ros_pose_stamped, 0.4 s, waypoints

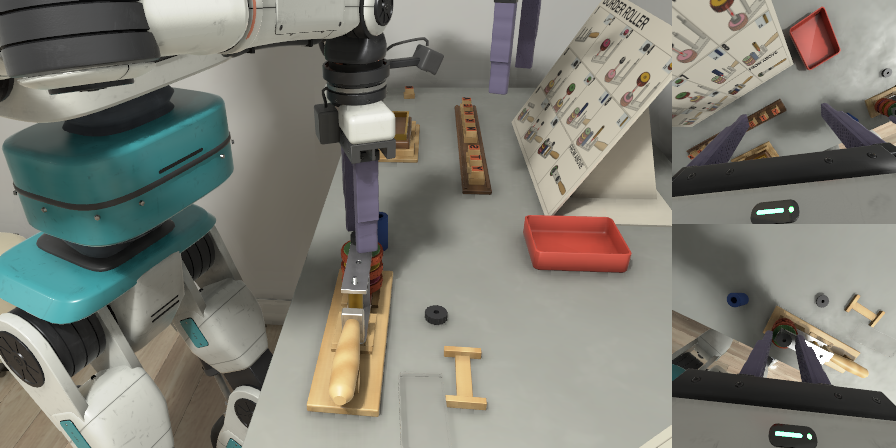R 382 31 913, 0 0 -100, 67 -75 0, 41. L 466 348 1031, 0 0 -100, 0 -100 0, 128. Base. Camera 665 -502 1272, -44 74 -50, 87 49 -4
right_pose: {position: {x: 0.3817, y: 0.0314, z: 0.9129}, orientation: {x: -0.934, y: -0.356, z: -0.003, w: 0.001}}
right_gripper: {position: 0.0412}
left_pose: {position: {x: 0.4663, y: 0.3481, z: 1.0313}, orientation: {x: 1.000, y: 0.001, z: 0.000, w: 0.000}}
left_gripper: {position: 0.1280}
base: {forward: 0.0000, left: 0.0000, turn_left: 0.000}

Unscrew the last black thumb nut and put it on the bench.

right_pose: {position: {x: 0.3827, y: 0.0316, z: 0.9127}, orientation: {x: -0.989, y: -0.147, z: 0.000, w: 0.001}}
right_gripper: {position: 0.0409}
left_pose: {position: {x: 0.4664, y: 0.3481, z: 1.0313}, orientation: {x: 1.000, y: 0.001, z: 0.000, w: 0.000}}
base: {forward: -0.0002, left: 0.0000, turn_left: 0.000}
